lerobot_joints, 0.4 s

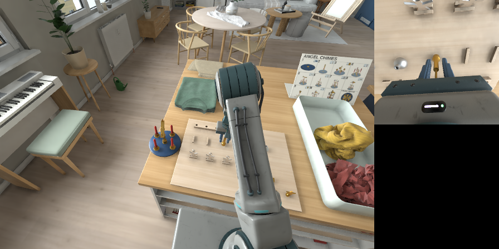R joints -22 49 -21 102 29 34 -16, 572 58 51, 0 0 -100, 1 100 0, 28. Torso joints 614. Base. Head 10 48. Camera 1 164 783, 66 12 -74, 17 -99 0
{"j1.pos": -21.9, "j2.pos": 49.2, "j3.pos": -20.8, "j4.pos": 102.1, "j5.pos": 28.7, "j6.pos": 34.3, "j7.pos": -15.9, "grip.pos": 25, "t1.pos": 613.7, "forward.pos": 0.0, "left.pos": 0.0, "turn_left.pos": 0.0, "pan.pos": 9.9, "tilt.pos": 48.0}

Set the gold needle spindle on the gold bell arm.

{"j1.pos": -21.6, "j2.pos": 49.2, "j3.pos": -20.6, "j4.pos": 102.0, "j5.pos": 28.7, "j6.pos": 34.4, "j7.pos": -16.1, "grip.pos": 0, "t1.pos": 613.6, "forward.pos": 0.0, "left.pos": 0.0, "turn_left.pos": 0.0, "pan.pos": 9.9, "tilt.pos": 48.0}
